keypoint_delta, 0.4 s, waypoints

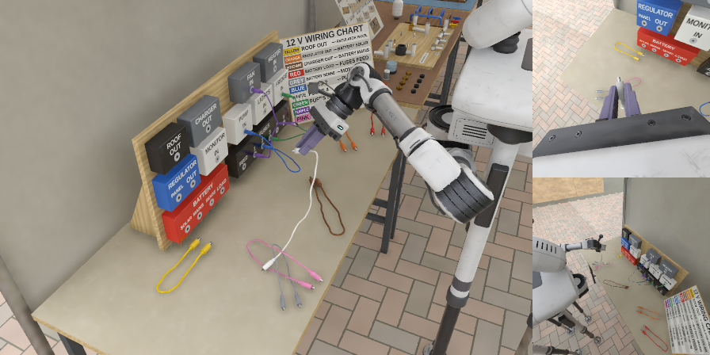R 61 686 1009, -67 72 -19, -28 0 96, 12. Base. Camera 1051, -3 61 79, 100 4 0

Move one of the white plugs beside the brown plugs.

R506488512489498523499497499 B500500500
